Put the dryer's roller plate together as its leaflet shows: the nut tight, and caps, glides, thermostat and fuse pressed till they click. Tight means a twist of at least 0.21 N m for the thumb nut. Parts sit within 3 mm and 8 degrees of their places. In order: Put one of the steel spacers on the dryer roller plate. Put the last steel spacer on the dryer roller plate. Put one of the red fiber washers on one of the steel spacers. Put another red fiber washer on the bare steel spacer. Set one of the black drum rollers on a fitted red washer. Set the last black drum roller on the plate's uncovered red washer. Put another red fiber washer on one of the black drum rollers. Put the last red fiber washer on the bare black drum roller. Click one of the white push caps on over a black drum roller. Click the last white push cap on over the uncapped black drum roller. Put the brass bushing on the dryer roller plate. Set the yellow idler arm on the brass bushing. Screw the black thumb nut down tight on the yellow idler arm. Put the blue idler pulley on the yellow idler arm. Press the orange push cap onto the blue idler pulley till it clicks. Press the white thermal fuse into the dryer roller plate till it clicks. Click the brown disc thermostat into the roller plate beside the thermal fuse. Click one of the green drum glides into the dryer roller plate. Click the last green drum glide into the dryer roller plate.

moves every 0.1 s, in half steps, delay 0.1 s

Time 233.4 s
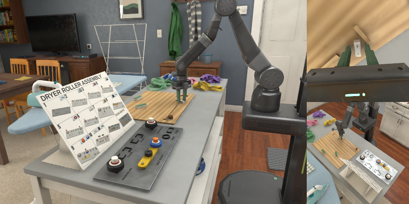C519 R540618584500600500585500553030e590486560

hold
hold
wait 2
R502470500
R502440498
R499418484
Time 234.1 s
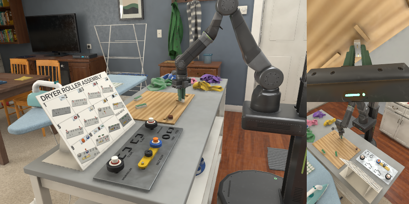C519 R539614584500600500585500553014e592485560

R493414468500502500500
R489436447500514500500
R484466429500526500500
R478488412500528498500
R475496400498528500500
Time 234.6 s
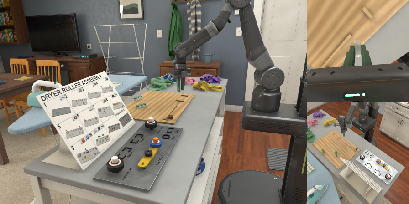C519 R536598570500600501591500541014e603478553

R474500394498530500500
R474500394500530500500
R474500394500528500500
R474498394498528502500
R476498396498530502500
